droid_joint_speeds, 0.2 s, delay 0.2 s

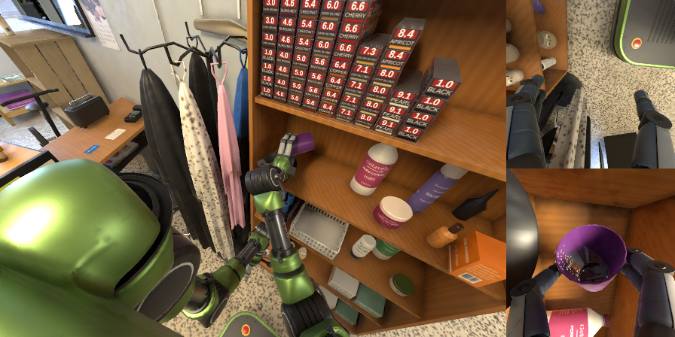R joints -55 34 95 -45 -87 28, 614 236 1183, 98 14 13, -15 17 97, 63, tips 0 -39 145, 12 41 147, -12 41 147. L joints 0 -1 75 0 -114 0, 364 222 604, 0 0 -100, -100 0 0, 126, tips 0 75 145, 12 -74 147, -12 -74 147. Torso joints 590. Camera 100 49 1598, 58 41 -71, 58 -82 0

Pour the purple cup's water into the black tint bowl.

[0.09, 0.08, 0.07, 0.40, -0.20, 0.24, 0.62, 0.000, 0.000, 0.000, 0.000, 0.000, 0.000, 0.000, 0.000, 0.000, 0.00, 0.00, 0.00, 0.00, 0.00, 0.00, 0.00, 0.000, 0.000, 0.000, 0.000, 0.000, 0.000, 0.000, 0.000, 0.000, 0.000]
